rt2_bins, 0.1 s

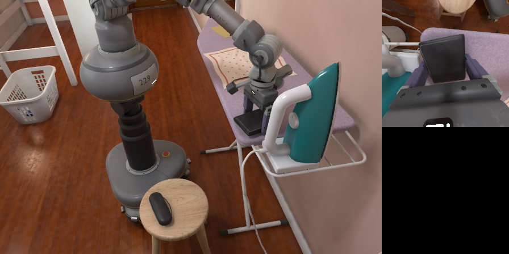R 670 -41 904, 0 0 -100, -87 50 0, 87. Camera 916 -675 1449, -47 59 -65, 81 59 -5

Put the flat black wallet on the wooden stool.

0 126 127 137 128 128 128 45
